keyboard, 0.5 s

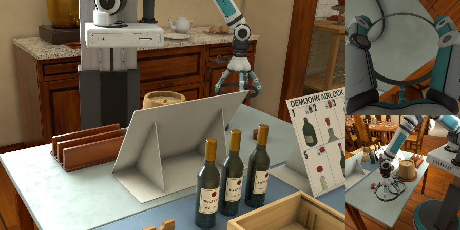R 304 492 1661, 1 100 0, 94 -1 34, 158, tips 0 -99 141, 94 -31 140, 59 79 141, -57 79 142, -93 -31 142. Base. Camera 624, 1 35 94, 100 -4 0

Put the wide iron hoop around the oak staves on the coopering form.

> a98 r56 s77 e4 index -1 0 0 ring 0 1 -1 little -1 0 -1
